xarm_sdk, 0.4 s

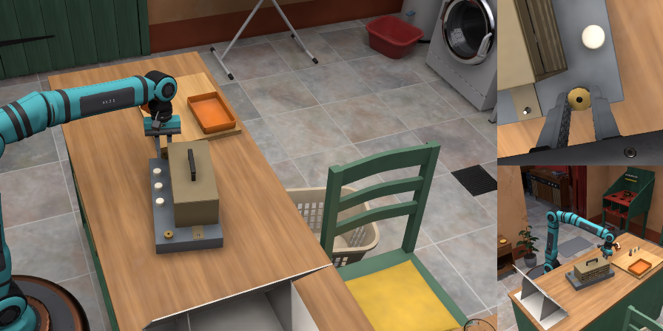R 663 4 80, -11 -24 -97, -89 45 -1, 22. Base. Camera -6 -1229 1312, 47 57 -67, 80 -60 5
arm.set_servo_cartesian([662.6, 4.1, 79.9, -179.6, -15.1, -117.0])
arm.set_gripper_position(174)
base.move(0.0, 0.0, 0.0)

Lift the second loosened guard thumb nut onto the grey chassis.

arm.set_servo_cartesian([653.6, 8.5, 65.6, -179.8, -15.1, -117.0])
arm.set_gripper_position(136)
base.move(0.1, 0.1, 0.0)
